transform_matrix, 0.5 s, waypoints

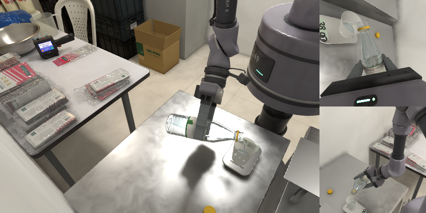R 422 243 94, 33 62 -71, 44 56 70, 60. Camera 549 601 575, -3 -71 -70, -99 10 -6
matrix: -0.836 0.438 0.330 0.422 0.542 0.565 0.623 0.243 0.086 0.700 -0.709 0.094; gripper: 0.060

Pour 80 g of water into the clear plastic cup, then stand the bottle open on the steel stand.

matrix: -0.837 0.436 0.332 0.422 0.542 0.565 0.622 0.242 0.084 0.700 -0.709 0.095; gripper: 0.052
